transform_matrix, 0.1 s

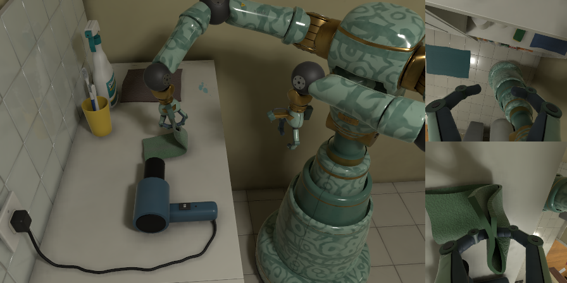R 410 -342 65, -18 12 -98, -82 53 22, 2, tips 0 -9 83, 0 4 85. L 341 -50 141, 12 -9 -99, -59 -81 0, 32, tips 0 22 85, 0 -21 85. Camera 924 237 719, -55 -49 -68, -66 75 0
right matrix: -0.547 -0.816 -0.185 0.410 -0.837 0.534 0.120 -0.342 0.001 0.220 -0.975 0.065; gripper: 0.002; thumb: 0.000 -0.009 0.083; index: 0.000 0.004 0.085
left matrix: 0.801 -0.588 0.115 0.341 -0.581 -0.809 -0.089 -0.050 0.145 0.004 -0.989 0.141; gripper: 0.032; thumb: 0.000 0.022 0.085; index: 0.000 -0.021 0.085

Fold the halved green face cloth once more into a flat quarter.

right matrix: -0.548 -0.809 -0.214 0.423 -0.837 0.531 0.134 -0.351 0.005 0.253 -0.968 0.064; gripper: 0.000; thumb: 0.000 0.003 0.075; index: 0.000 -0.014 0.069
left matrix: 0.801 -0.588 0.115 0.341 -0.581 -0.809 -0.089 -0.050 0.146 0.004 -0.989 0.140
